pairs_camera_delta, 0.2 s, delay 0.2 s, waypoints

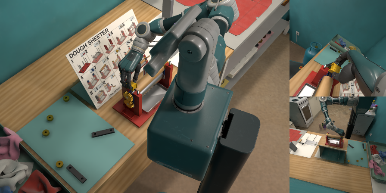R -57 -54 1315, -5 81 58, -60 44 -67, 22, tips 15 27 124, 24 64 125, 6 65 125, -10 43 56, -22 42 51. Base. Camera 1220, 0 -60 -80

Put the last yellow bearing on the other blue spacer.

position x=+1 y=+2 z=+5 rotation rx=+0.2 ry=+0.1 rz=+0.0 grip=-14 thumb thumb_x=+2 thumb_y=+18 thumb_z=-5 index index_x=-1 index_y=-9 index_z=-3 middle middle_x=-1 middle_y=-9 middle_z=-4 ring ring_x=+0 ring_y=+0 ring_z=+0 little little_x=+1 little_y=-1 little_z=+1 | base forward=+0 left=+0 turn_left=+0.0
